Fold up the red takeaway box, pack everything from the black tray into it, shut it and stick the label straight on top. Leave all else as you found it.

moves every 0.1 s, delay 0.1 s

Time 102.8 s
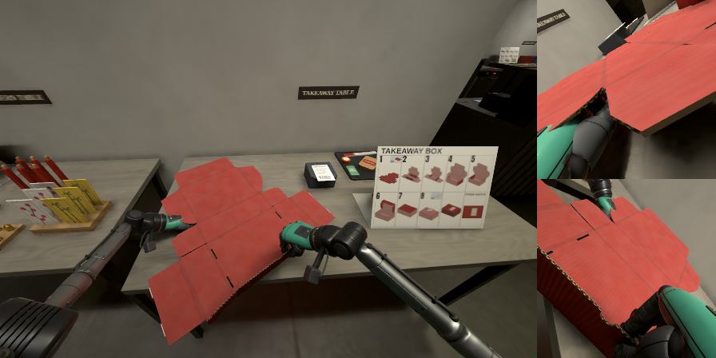C539 R515631327490599510427486567000t515538624i522553626m504552626r489547619l473548608e594597245 L433656362526595517421532447030t556396575i527357597m504347602r482355597l460376585e412588268 E495535

Rt499499500i499502500m500502500r500502500l500502500
Rt499499500i500502500m500503500r499503500l500503500
Rt499498500i500503500m500504500r500504500l500504500
Rt500491499i500513500m500509500r499512502l499512501
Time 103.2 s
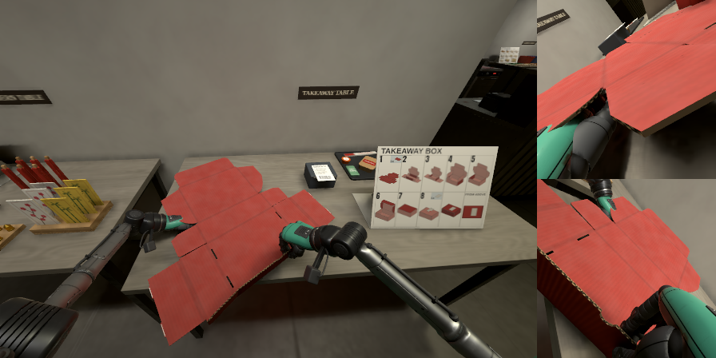C539 R515631327490599509427486567003t515536625i521555626m504554625r489549619l473550608e594597245 L433656362526595517421532447030t556396575i527357597m504347602r482355597l460376585e412588268 E495535

Rt500490499m500510500r499513502l499514501
Rt500493500i500508499m500508500r499511502
Rt500498500r500507501l500508500
Rl501505500
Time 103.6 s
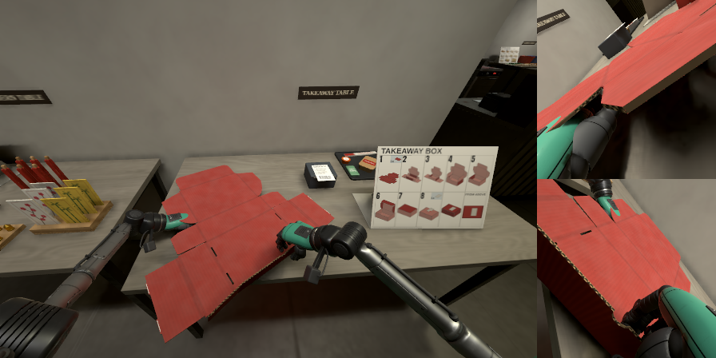C539 R515631327490599509427486567023t515527624i521566626m504565625r488563621l472565609e594597245 L433656362526595517421532447030t556396575i527357597m504347602r482355597l460376585e412588268 E495535

hold
R500497499t500501500
R500492499500501500500
R500486499500503500500
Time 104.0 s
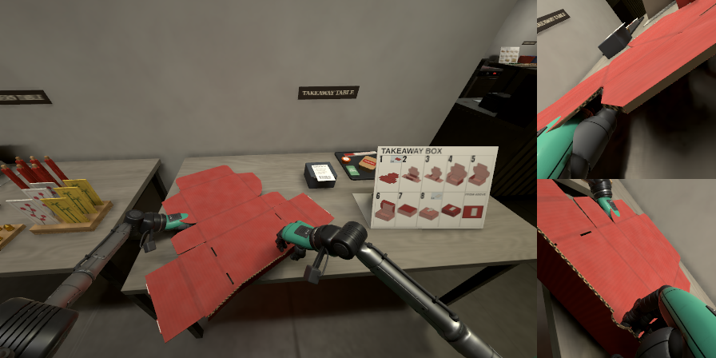C539 R515630326490599509427486567022t515528624i521566625m504565625r488565621l473568609e594597245 L433656362526595517421532447030t556396575i527357597m504347602r482355597l460376585e412588268 E495535

R500482499500504500500l500499500
R498481499500504500500t500502500i500499500
R495483500500504500500t501507498i500496499m500498499r500497500l500497500
R487488503500505500500t500504500i500496500m500497500l500497500
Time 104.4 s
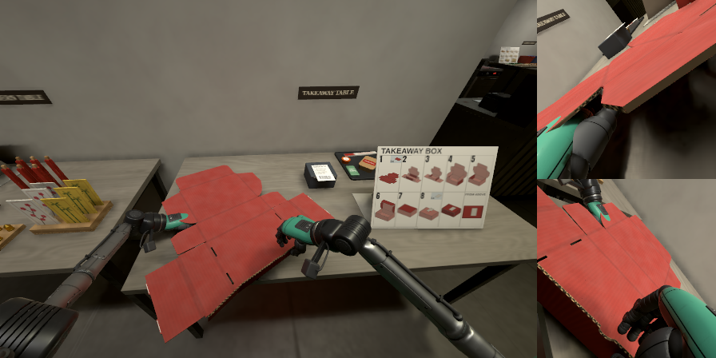C539 R514622326491599510431486571020t515530624i521564625m504565625r488565621l472567609e593598246 L433656362526595517421532447030t556396575i527357597m504347602r482355597l460376585e412588268 E495535

R476494506500505500500t501512497i500494498m500497499r500495500l500495500
R470499508500505500500t502520493i500491497m500496498l500497500
R469499508500505500500t504531485i500485494m500493497
R473503507500505500500t503521490i500490496m500495498
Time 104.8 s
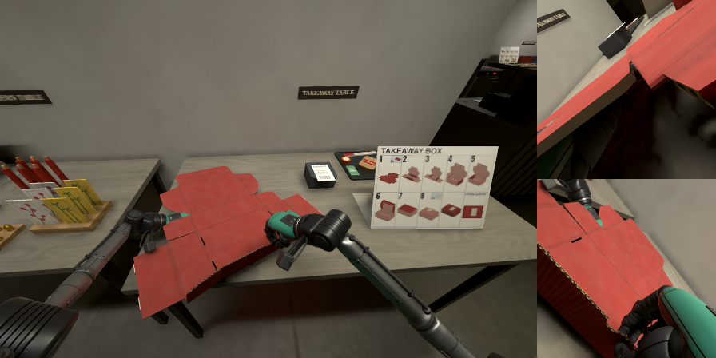C539 R504621329491599510436487576001t516543620i521557623m504560623r488560621l472562609e585601250 L433656362526595517421532447030t556396575i527357597m504347602r482355597l460376585e412588268 E495535

R479508505t504522487i499485493m500495498
R485515504501502500500t503520489i499484493m500495498
R490521504501501501500t504523488i499480492m500491497r500497500l500496500
R492525503r500494498
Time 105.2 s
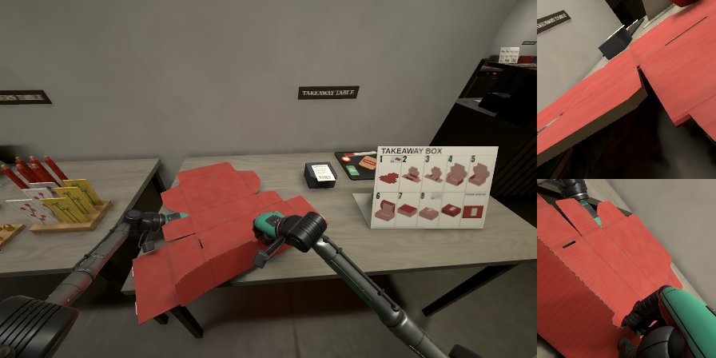C539 R496626332493599511440487579000t515546619i520558624m504559623r488560622l472562609e576604253 L432655362528595517421532448030t556396575i527357597m504347602r482355597l460376585e412587268 E495535

R493524503t505524487i500479491m501490496
R496523503t505524487r500495498l501497499
R499522500t505521489i502481491m501492497r500497499l501495499
R501525498i504484493m500493497l502495499
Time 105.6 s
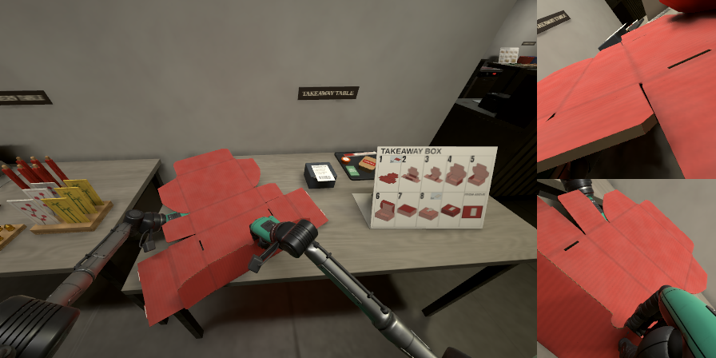C539 R493632334491599513440485578000t514546619i516559624m504558624r487559621l471563610e573605253 L433655363527595517421532448030t556396575i527357597m504347602r482355597l460376585e412587269 E495535

R503529497t505518491i504484494
R503532496t505516493
R503534494l502492498
R503536493t505518491i500477492m501490496
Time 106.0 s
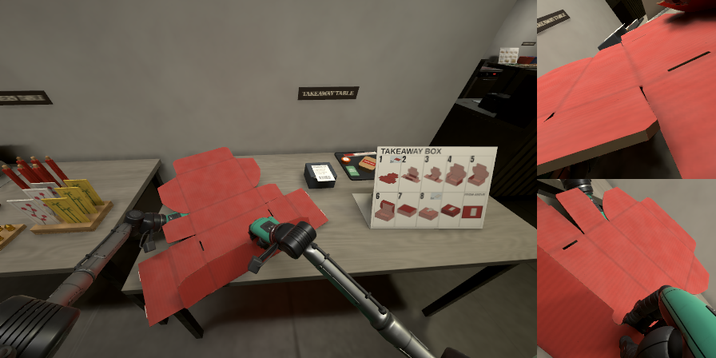C539 R493634336491599514440483578000t514549617i519565625m504561625r487562622l471568611e573605253 L433656363527595517421532448030t556396575i527357597m504347602r482355597l460376585e412587269 E495535

R500501502500500500500t505520489i501474490m501488495r501492497l502491498 L500501501500500500500
Rt505518491i501473491m501488495r501492497l502491498
Rt505521489 L500500502
Rt504524487i498482493l500496499
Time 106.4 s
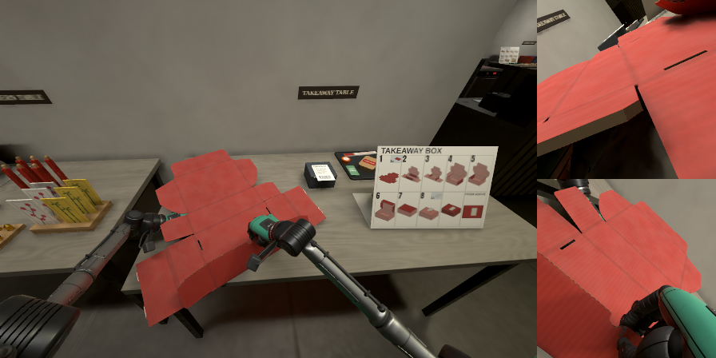C539 R493632336491599514440484578000t515546619i520559625m504558625r487559622l472564609e572605254 L433656362528595517421532448030t556396575i527357597m504347602r482355597l460376585e412587269 E495535

hold
hold
R501507499
R501506499
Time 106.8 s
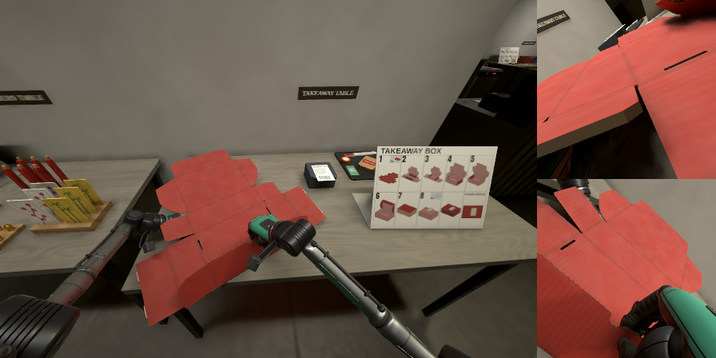C539 R493632336491599514440483578000t515547619i521559625m504558625r487559622l472564609e572605254 L433656362528595517421532448030t556396575i527357597m504347602r482355597l460376585e412587269 E495535

R502506499
R502505500
R501504500
R501504500
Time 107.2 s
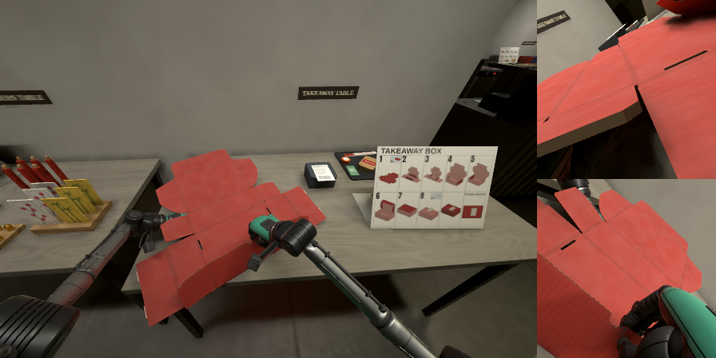C539 R493632335491599514440484578000t515547619i522559624m504558625r487559622l472564609e573605254 L433656362528595517421532448030t556396575i527357597m504347602r482355597l460376585e412587269 E495535

R501503500t504525486l500497500
R501502500
R501502500
Rt504521488i498486494m500493496r501497499
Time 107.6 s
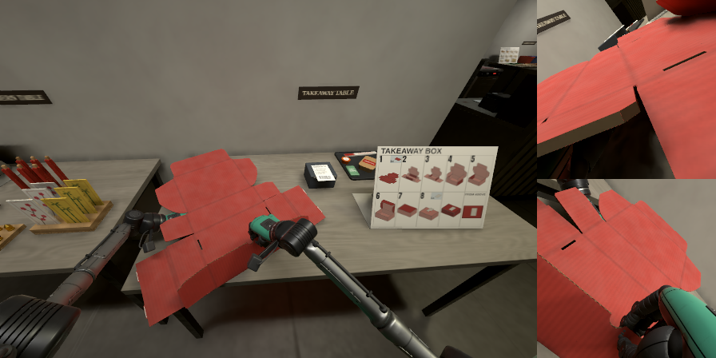C539 R493631335491599514440484578000t515547619i522558624m504558625r487559621l472564610e573605253 L433656362528595517421532448030t556396575i527357597m504347602r482355597l460376585e412587269 E495535

R501503500t503519490i498488496m500494497
R502502500t503515493i499491497m500495498r500498499
R503502499t503513494m500496498
R505501498499501500500t503512495i500492498r500498500
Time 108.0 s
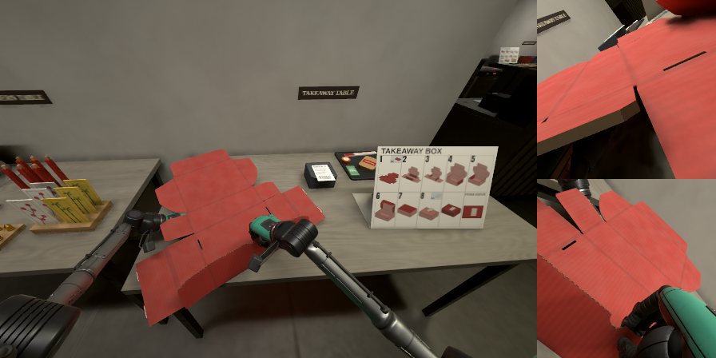C539 R494631335491599514440483578000t515547620i520558625m504558625r488559621l472563610e573605253 L433656362528595517421532448030t556396575i527357597m504347602r482355597l460376585e412587269 E495535

R506500496498502500500t502511495i500493498r500499500
R507499496i500494498m501497498
R507498496499502500500t502510495i500495498r500498499
R508498495
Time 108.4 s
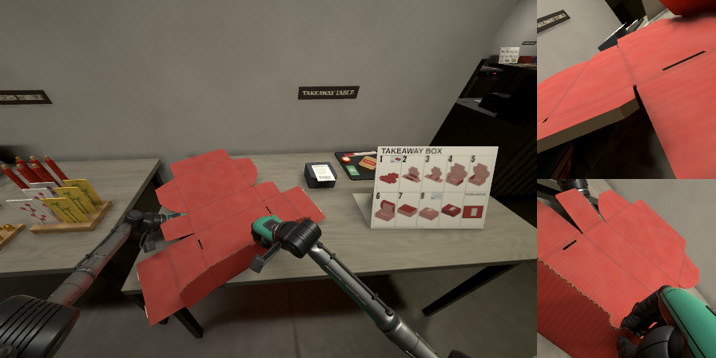C539 R496630333491599512441485580000t515547620i520557625m504559625r487559622l472563610e575605251 L433656362527595517421532448030t556396575i527357597m504347602r482355597l460376585e412587269 E495535

R509499495499501499500t502513495i500493498m500494498
R510501494t502515493
R511501493499500500500t502516492i500492497
R511501493t502515493i500492497m500493497l501498500
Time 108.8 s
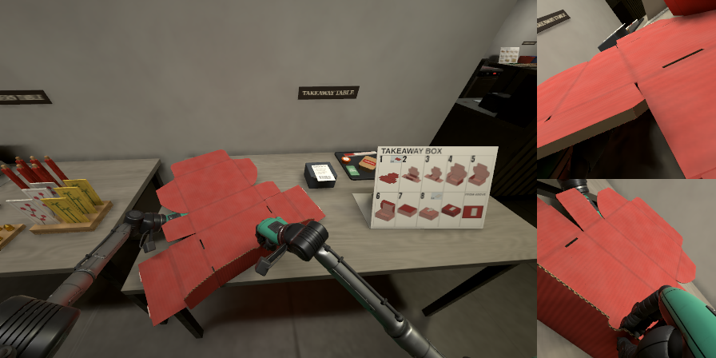C539 R499629330492599512442486580000t515547620i521557625m504559625r487559622l472561609e577605250 L433656362527595517421532448030t556396575i527357597m504347602r482355597l460376585e412587269 E495535

R510501493t502512495i499493498r500499500
R510501493t502511495i499494498m500494497
R510500493t501510496i499495499m500495498l500499500
R510500493t501509496i500497499
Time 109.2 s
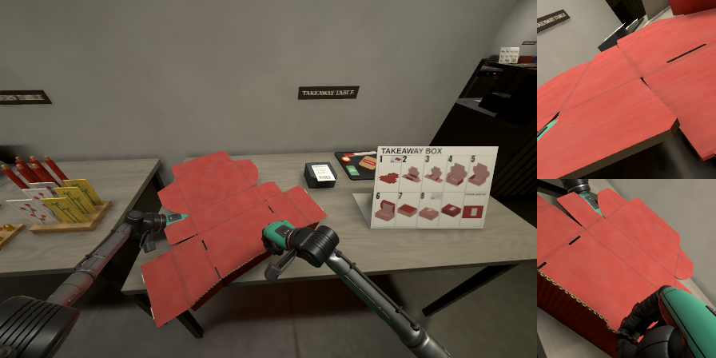C539 R503629327492599511442486580000t515545621i520557625m504559625r487559622l473560609e582604246 L433656362527595517421532448030t556396575i527357597m504347602r482355597l460376585e412587269 E495535

R510500493t501507497m500496499
R509499494t501506498i500498500
R507500495t501505498l500499500
R504500497t501506498r501498499
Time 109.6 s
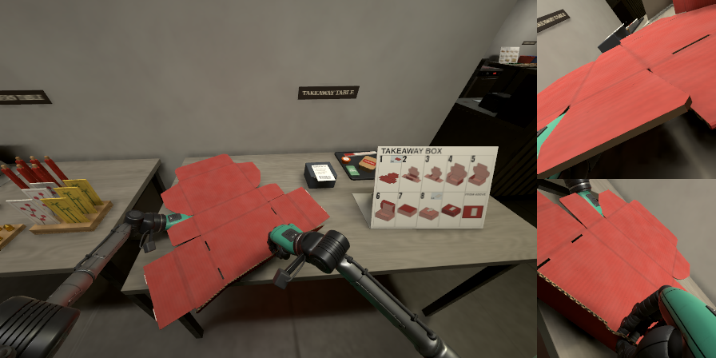C539 R508629324491599511442486580000t515544622i520557626m504559626r487558622l473559609e586602243 L433656362527595517421532448030t556396575i527357597m504347602r482355597l460376585e412587268 E495535

Rt501504499
Rt500502499i500499499
Rt500501500i501500500m500497499
Rt500499500m500498499r500501500
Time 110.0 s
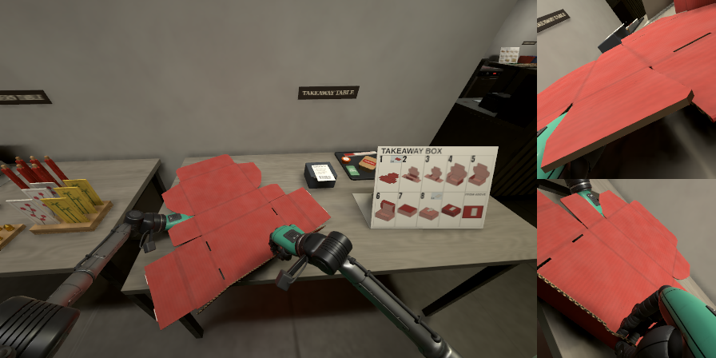C539 R508629324492599511442486580000t515542622i520557625m504558626r488557621l473558609e587602242 L433656362527595517421532447030t556396575i527357597m504347602r482355597l460376585e412587268 E495535

Rm500499500r500501500
Rt500501500i499499500m501500500r500501500
Rt500501500i499500500m500501500l500501500
Rt500499500i499502500m500502500r500501500l500502500
Ri500503500m500503500r500502500l500503500
